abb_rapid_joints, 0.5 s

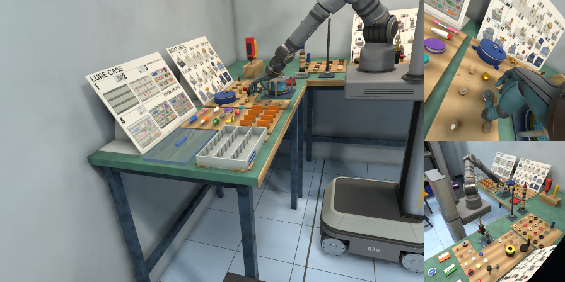R joints -62 44 -38 108 161 -7 -93, 519 194 826, 9 19 -98, 91 -42 0, 23, tips 13 15 90, 13 64 91, 5 37 62. Torso joints 531. Base. Camera 167 1428 1223, 40 -82 -42, -91 -39 -11
MoveAbsJ [-61.8,44.4,-38.1,107.8,160.6,-7.3,-93.3], vmax, fine, tool0;
g_MoveTo 23.3;
Set_thumb [12.8,14.8,90.0];
Set_index [13.4,64.5,91.1];
Set_middle [5.2,37.0,62.5];
Set_torso [531.0];
Set_base [0.0,0.0,0.0];

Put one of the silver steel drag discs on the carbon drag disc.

MoveAbsJ [-62.0,46.7,-38.1,107.0,161.0,-6.6,-91.8], vmax, fine, tool0;
g_MoveTo 23.2;
Set_thumb [13.0,14.0,89.9];
Set_index [13.5,64.6,91.1];
Set_middle [5.2,36.9,61.7];
Set_base [0.1,-0.2,0.0];
